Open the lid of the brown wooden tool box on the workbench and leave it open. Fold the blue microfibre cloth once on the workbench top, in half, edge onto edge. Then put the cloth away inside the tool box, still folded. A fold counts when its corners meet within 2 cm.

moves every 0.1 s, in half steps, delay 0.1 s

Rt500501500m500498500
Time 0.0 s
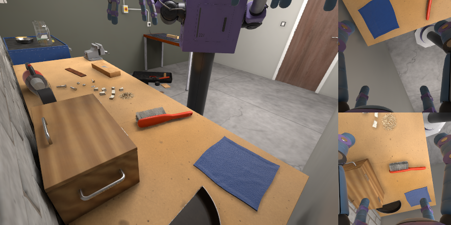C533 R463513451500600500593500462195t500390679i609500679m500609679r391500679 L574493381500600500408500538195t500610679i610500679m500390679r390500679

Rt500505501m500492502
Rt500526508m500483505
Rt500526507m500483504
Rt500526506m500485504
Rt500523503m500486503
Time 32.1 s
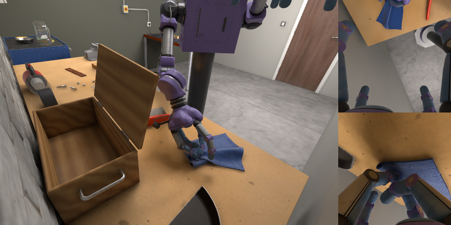C533 R532611357537580452579500562003t500492678i477500638m499514680r428500679 L574493381500600500408499538195t500610679i610500679m500390679r390500679

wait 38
R496502509
R491500518
R493500514
hold
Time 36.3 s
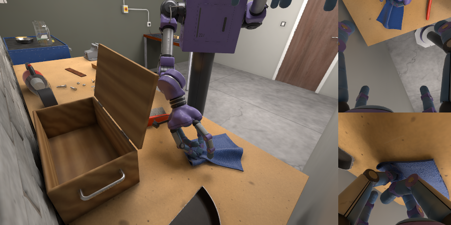C533 R531611359537580452579501562003t500492678i477500638m499514680r428500679 L574493381500600500408499538195t500610679i610500679m500390679r390500679

hold
hold
hold
Rt500491500m501507501
hold
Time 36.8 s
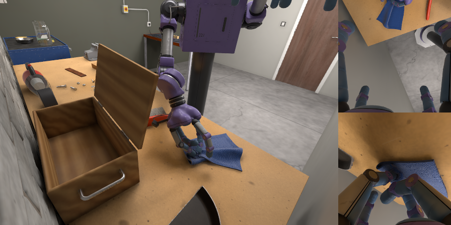C533 R531611360537580453579500562003t500492678i477500638m499514680r428500679 L574493381500600500408500538195t500610679i610500679m500390679r390500679

Rt500491500
Rt500489500m501507500
Rt500487501m501507500
Rt500489502m501507500
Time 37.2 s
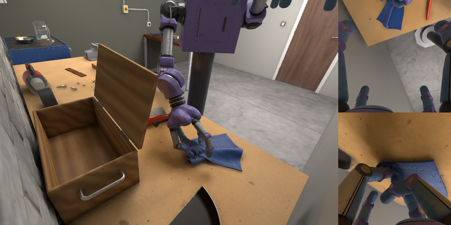C533 R531611360537580453579500562021t500479677i477500638m499520679r428500679 L574493381500600500408500538195t500610679i610500679m500390679r390500679

Rm501507500
Rm501507500
Rt500499500
hold
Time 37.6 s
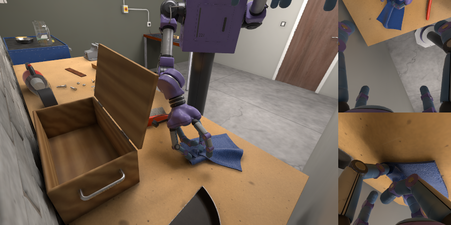C533 R531612360537580453579500562036t500471679i477500638m499526678r428500679 L574493381500600500408500538195t500610679i610500679m500390679r390500679

hold
hold
hold
R500486500
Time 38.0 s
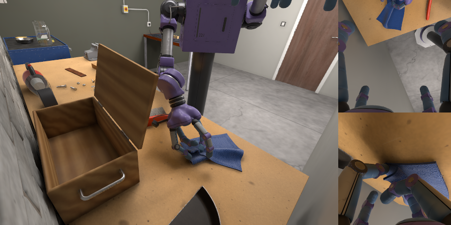C533 R531612360537580453579500562038t500471679i477500638m499528678r428500679 L574493381500600500408500538195t500610679i610500679m500390679r390500679

R502470501
R510450498500494500500
R520442496502488501500
R537454491502480501500
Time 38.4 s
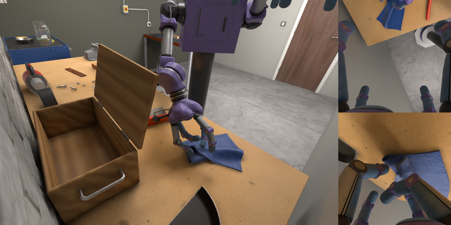C533 R532604360538580453577501564039t500470679i477500638m500529679r428500679 L574493381500600500408500538195t500610679i610500679m500390679r390500679

R554476490503470504500
R562490487503466504500
R562494487501466503500
R562498487501466503500
